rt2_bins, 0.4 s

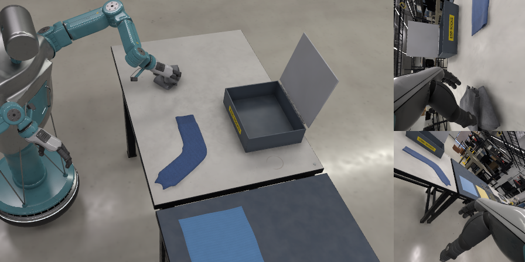R 466 -285 154, 0 0 -100, 100 -1 0, 93, tips 15 -7 124, 22 101 125, 4 101 125. L 625 353 73, -8 59 -80, -99 -13 0, 79, tips 15 1 124, 21 -94 126, 4 -94 125. Base. Camera 1169 -1028 1379, -18 64 -75, 94 33 6

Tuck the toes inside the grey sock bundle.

0 128 128 128 128 128 128 8 128 128 128 128 128 128 128 128 128 125 138 130 99 123 129 4 128 133 128 128 123 128 128 123 128 128 128 128
